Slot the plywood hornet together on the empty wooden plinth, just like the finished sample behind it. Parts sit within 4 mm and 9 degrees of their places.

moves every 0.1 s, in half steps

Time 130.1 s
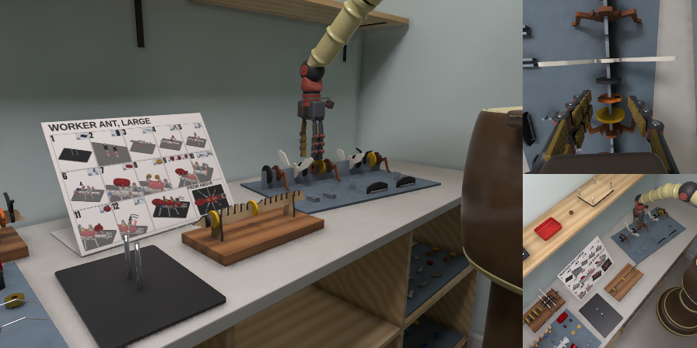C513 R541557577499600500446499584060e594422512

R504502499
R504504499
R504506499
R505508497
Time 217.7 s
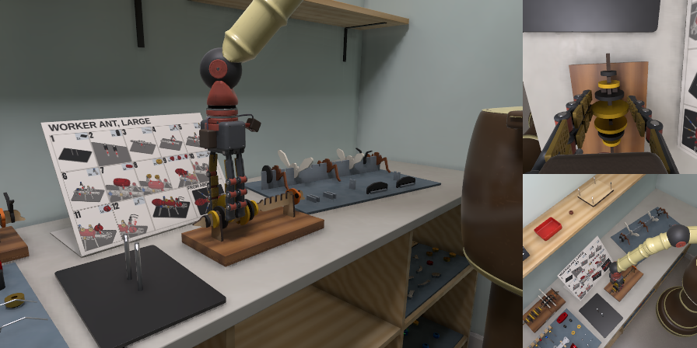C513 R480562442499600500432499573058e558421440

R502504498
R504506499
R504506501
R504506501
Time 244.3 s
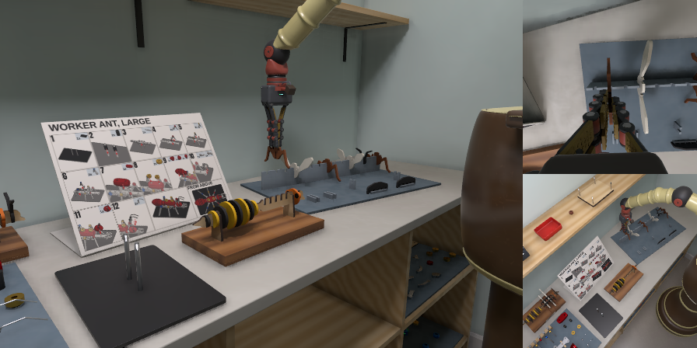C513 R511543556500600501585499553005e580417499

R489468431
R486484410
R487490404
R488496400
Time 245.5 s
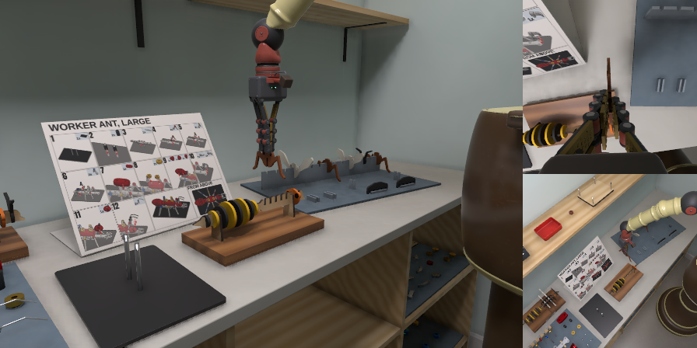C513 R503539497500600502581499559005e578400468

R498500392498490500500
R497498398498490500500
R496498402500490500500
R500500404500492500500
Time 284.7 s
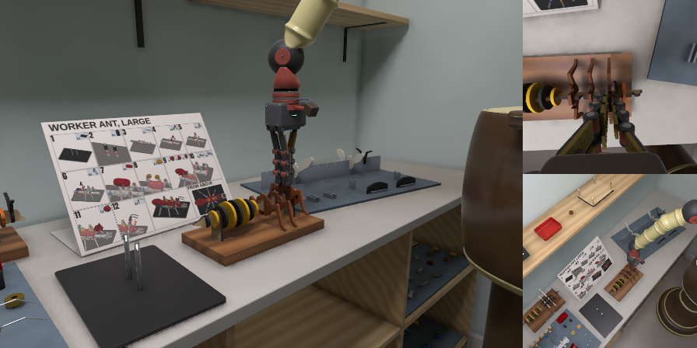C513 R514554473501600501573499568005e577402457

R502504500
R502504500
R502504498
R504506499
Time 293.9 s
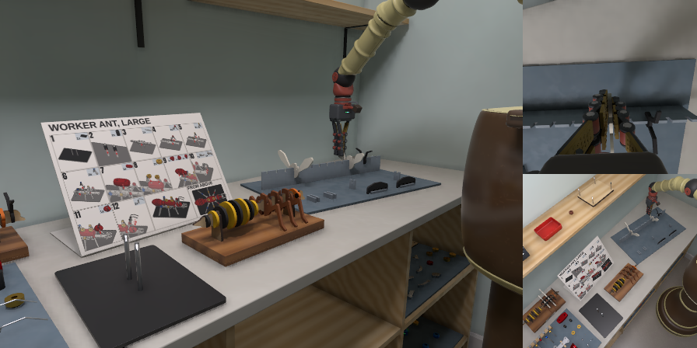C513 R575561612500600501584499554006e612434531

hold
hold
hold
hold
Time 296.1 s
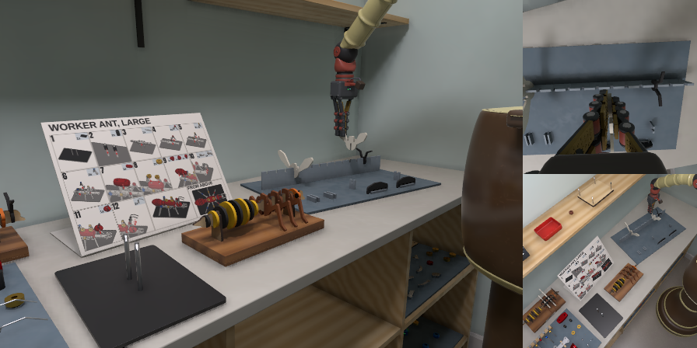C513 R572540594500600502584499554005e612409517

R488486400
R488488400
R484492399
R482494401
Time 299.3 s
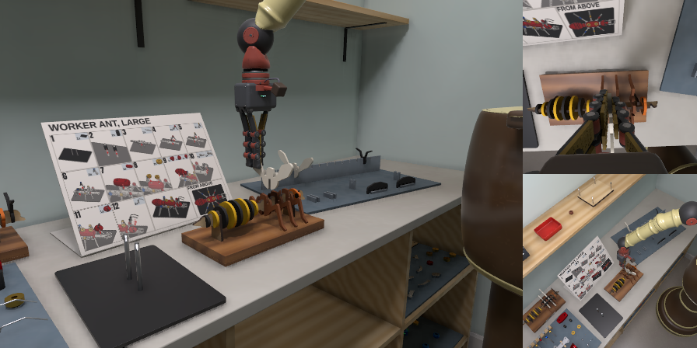C513 R496544472500600501573499568005e572403456

R500514498502500500500
R500508498
R502504498
R502500500
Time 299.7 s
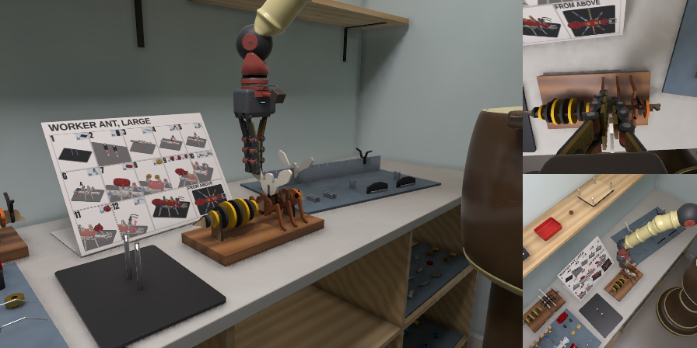C513 R495547472500600502573499568005e571405456

hold
hold
R502496498
hold
Re498522502
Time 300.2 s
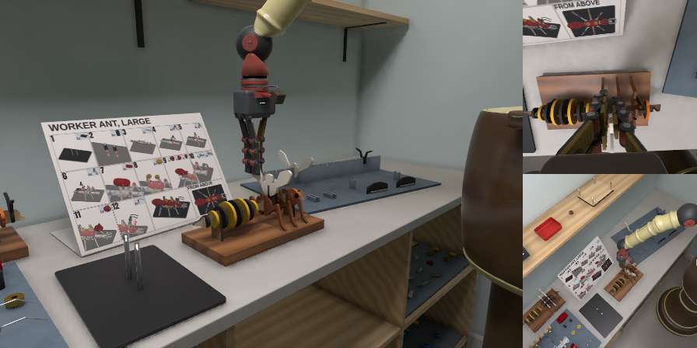C513 R495547472500600502573499568005e571405456

R504500499
R504502499
R504502499
R502500500
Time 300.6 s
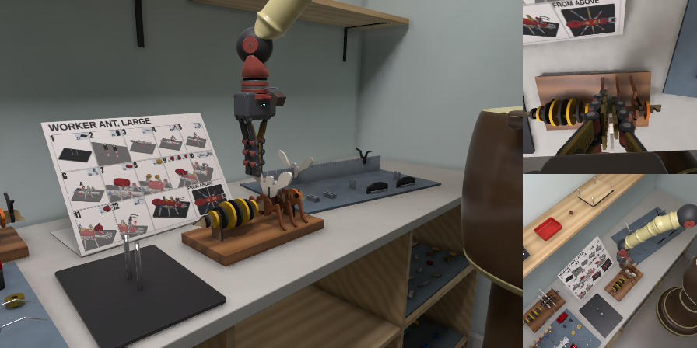C513 R496548472500600502573499568005e571406456

R502500500
R502502498
R504504499
R504506499
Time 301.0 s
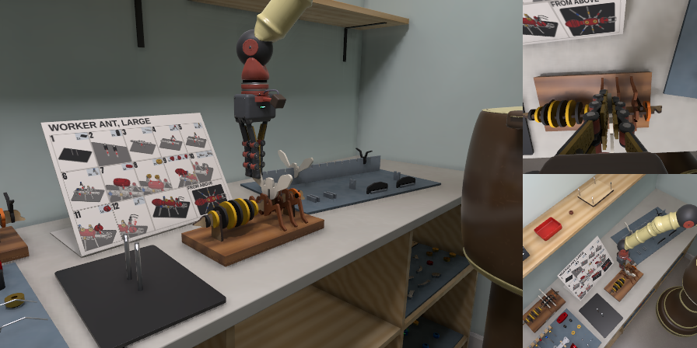C513 R496550472500600502573499568005e571407456

R502506500
R502504500
R504504501
R504504499
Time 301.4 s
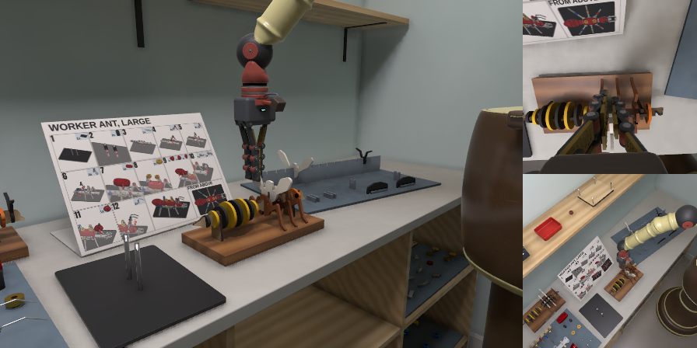C513 R496551473500600502573499568005e570408456

R504506499
R503506496
R502506498
R502504498
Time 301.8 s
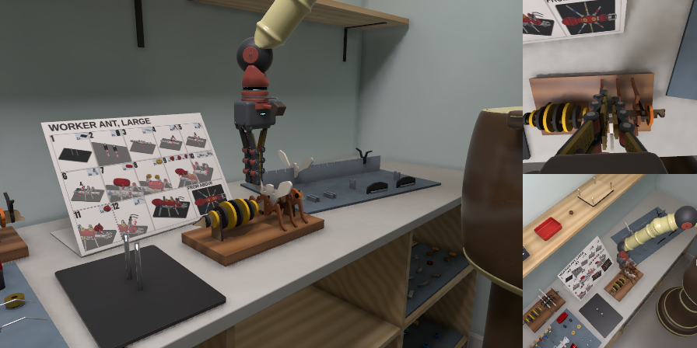C513 R496553473500600502573499568005e569409456

R502504498
R502504498
R502506498
R502504498
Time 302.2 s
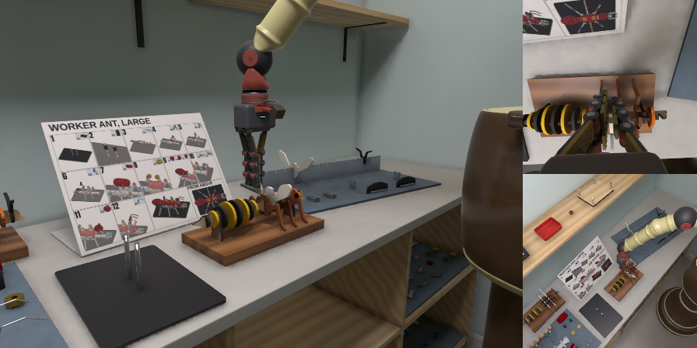C513 R496555473500600502573499568005e569411456

R502504498
R502504498
R502506498
R500506500
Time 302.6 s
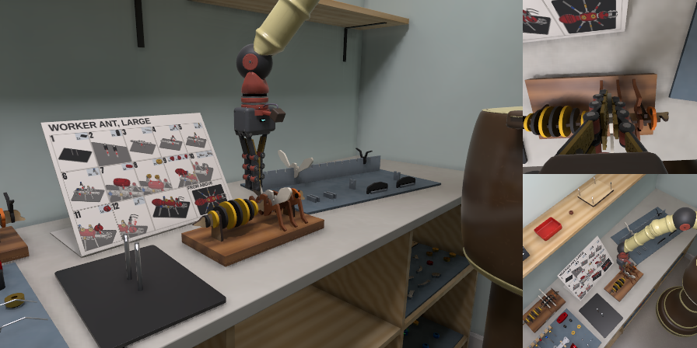C513 R495557472500600502573499568005e568412456

R500506500
R502504500
hold
hold
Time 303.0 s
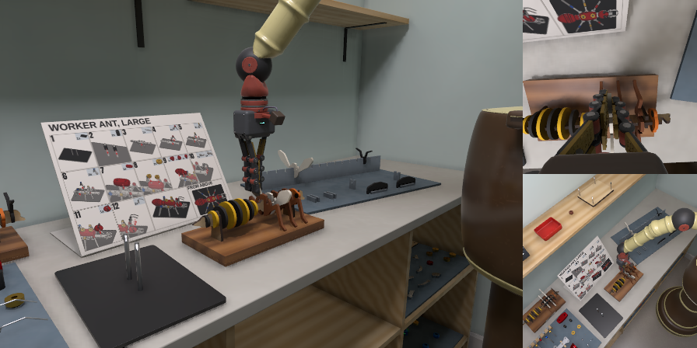C513 R495558473500600502573499568005e567413457

hold
R502496498500500500514
R502496498500500500508
hold
hold
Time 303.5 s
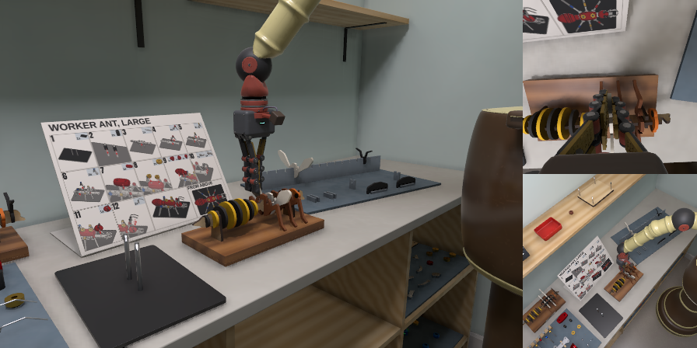C513 R495558473500600502573499568006e567413457

hold
hold
hold
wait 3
R504486499
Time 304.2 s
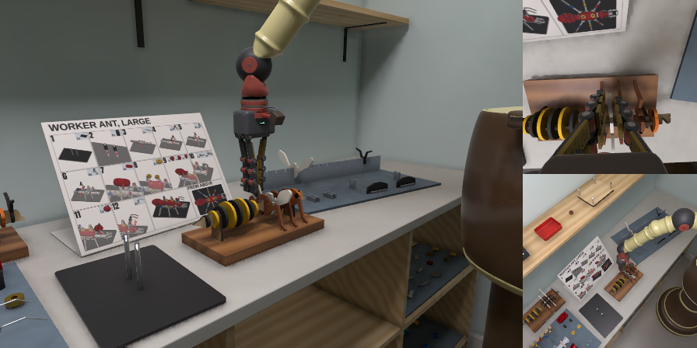C513 R495558473500600502573499568014e567413457

R504472499
R504456501
R505446505500500500506
R511444518
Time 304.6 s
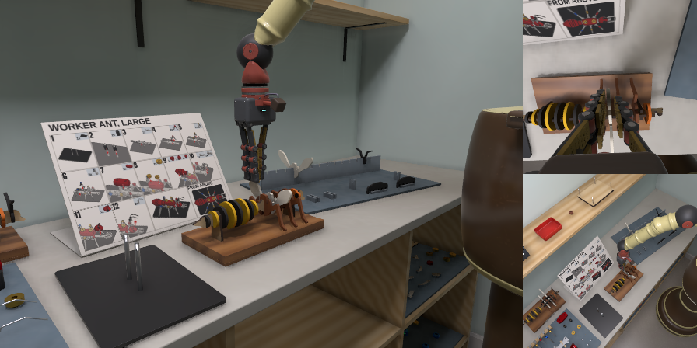C513 R496550473500600502573499568014e570408456

R513448537500502500500
R520464567500504500500
R524478592500506500500
R524488602500506498500
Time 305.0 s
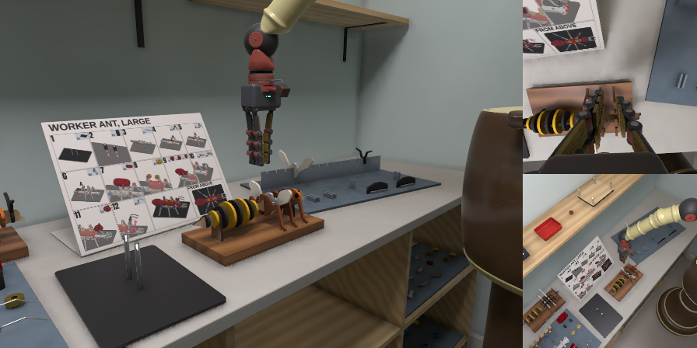C513 R499544489500600501575499566020e574404463

R520490601500506500500
R518494597500506500500
R522496598502506500500
R524496598502506500500
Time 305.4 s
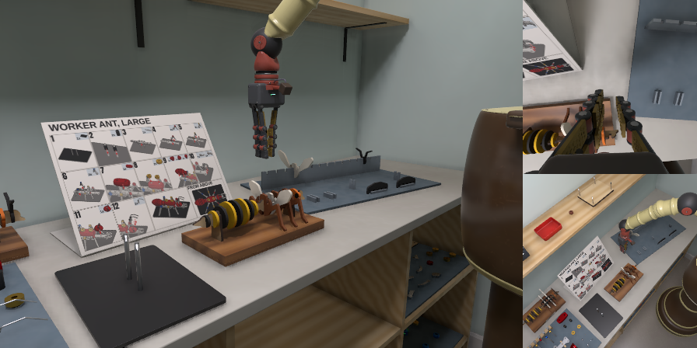C513 R503543509500600501578499563020e576405473

R526496599502506500500
R526494600502506500500
R528496601
R527496597500504500500
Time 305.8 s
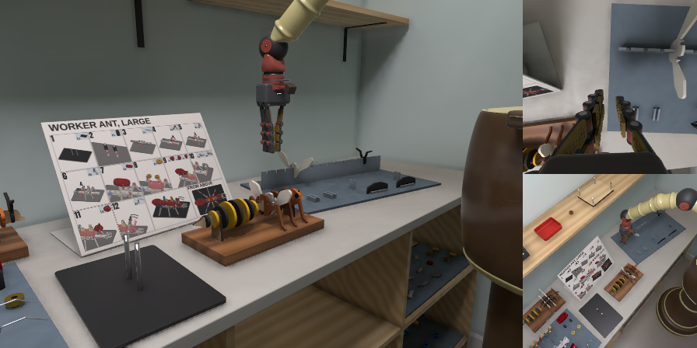C513 R508543531500600501580500560020e579409484

R525496594500506500500
R525496592502506500500
R527498593502504500500
R527498593502504500500
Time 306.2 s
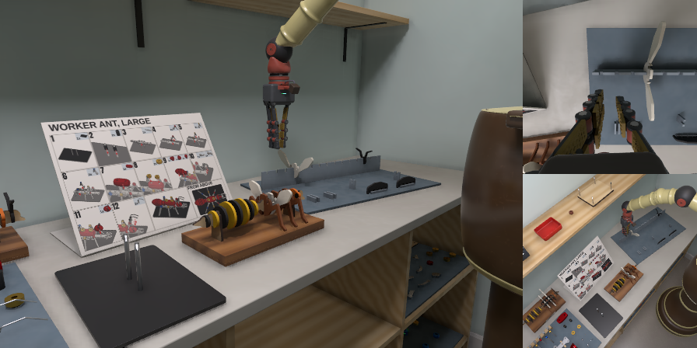C513 R513543550500600500582500557020e581413495

R527496593502504500500
R530498591502504500500
R528498589502504500500
R524500570502504500500
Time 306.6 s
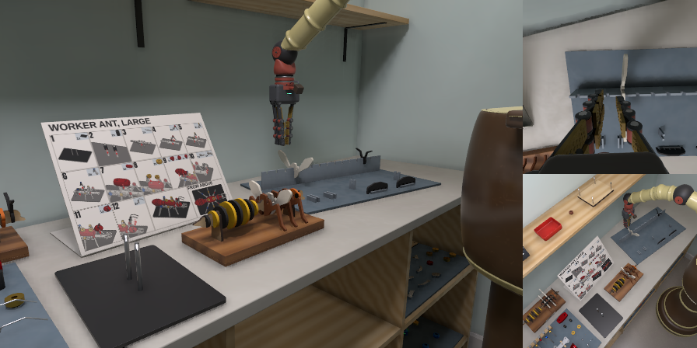C513 R518544569500600501584500555020e584420505

R515504550
R508508532
R506510521
R505512515
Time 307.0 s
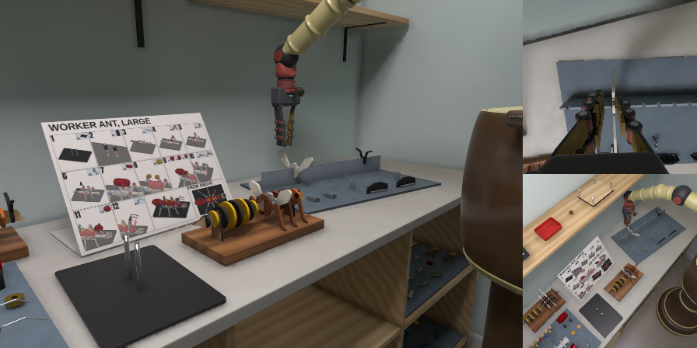C513 R519546576500600501584499554020e584425509

R506514513
R506510511
R505506507500502500500
R504502503
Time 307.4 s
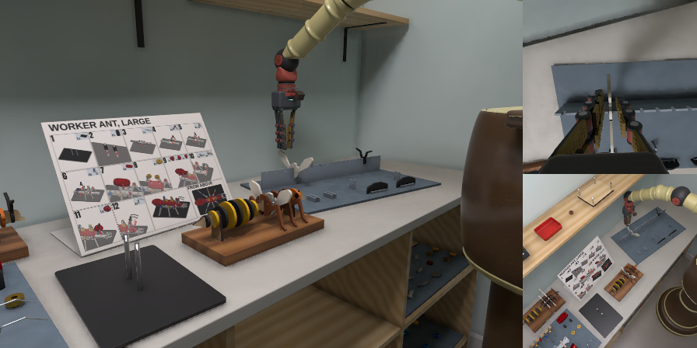C513 R520549578500600501585499553020e584428511

R502502498
hold
hold
hold
R504498499
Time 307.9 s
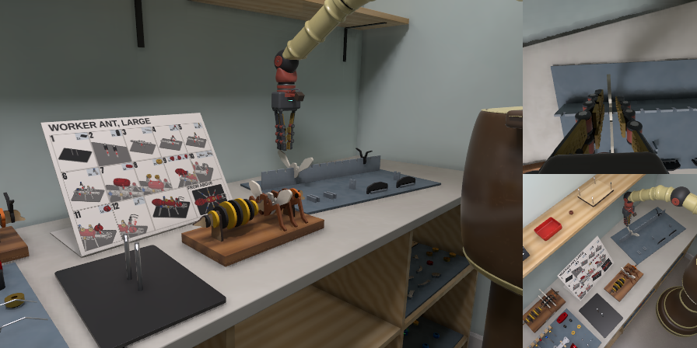C513 R520550578500600501585499553020e584429511

R504500499
R504502499
R502504498
R502508498
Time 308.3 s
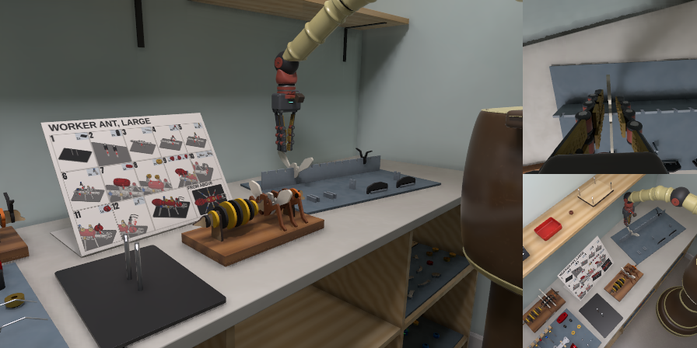C513 R520551578500600501585499553020e584429511

R502508498
R502508498
R502506498
R503506496
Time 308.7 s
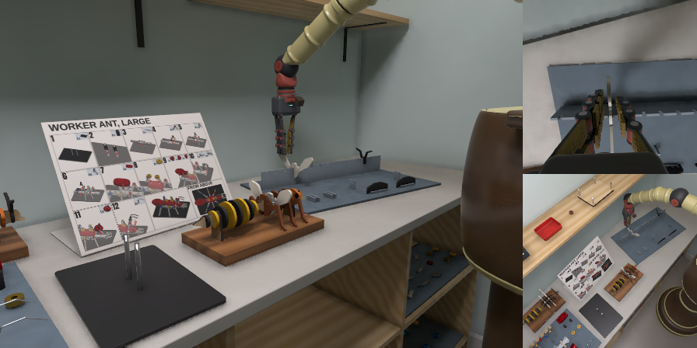C513 R520554578500600501585499553020e583431512

R503506496
R503508496
R502508498
R502508498
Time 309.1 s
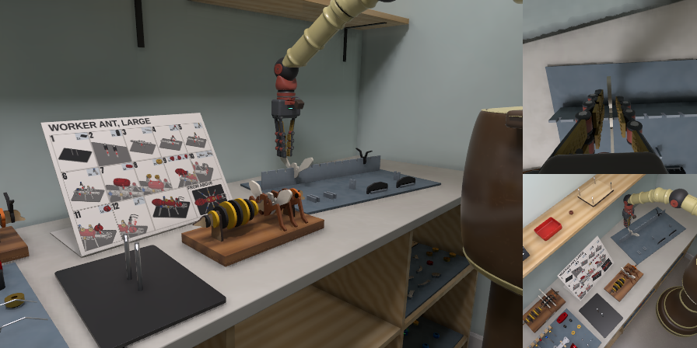C513 R520556578500600501585499553020e583433512

R502508498
R504508499
R502508498
R502508498
